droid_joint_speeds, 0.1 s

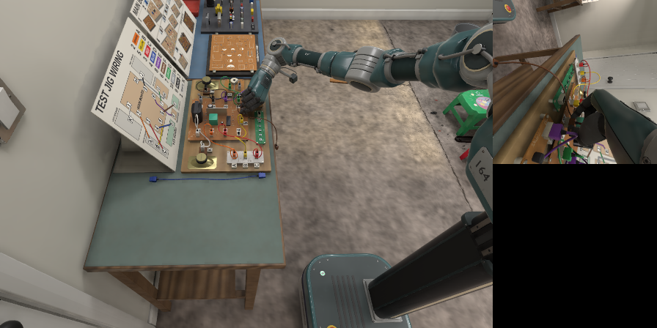R joints 14 47 15 37 -80 87 21, 464 -528 822, 70 8 -71, 0 99 12, 3, tips 13 35 124, 16 60 125, 6 45 63, -10 43 56, -22 42 51. Torso joints 776. Base. Camera 482 216 1550, -3 -57 -82, -100 2 1

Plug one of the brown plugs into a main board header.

[-0.02, 0.02, -0.04, 0.10, -0.05, -0.02, 0.01, 1.00, 0.000, 0.000, 0.000, 0.000, 0.000, 0.000, 0.000, 0.000, 0.000, 0.000, 0.000, 0.000, 0.000, 0.000, 0.000, 0.000, 0.000, 0.000, 0.00]
